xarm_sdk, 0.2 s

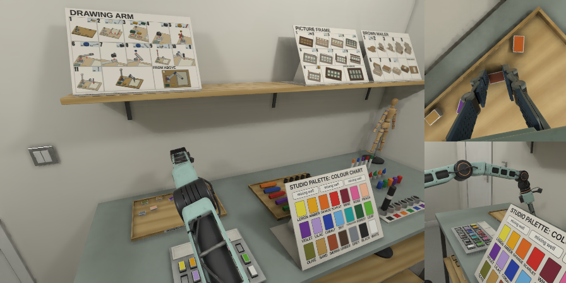R 822 -39 38, 32 -16 -93, -44 -90 0, 29. Base. Camera 8 105 667, 87 -30 -39, -33 -95 0
arm.set_servo_cartesian([821.8, -39.0, 38.2, 179.9, -21.1, -26.1])
arm.set_gripper_position(177)
base.move(0.0, 0.0, 0.0)

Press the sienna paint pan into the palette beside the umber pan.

arm.set_servo_cartesian([812.3, -39.6, 56.2, 179.9, -21.1, -27.4])
arm.set_gripper_position(119)
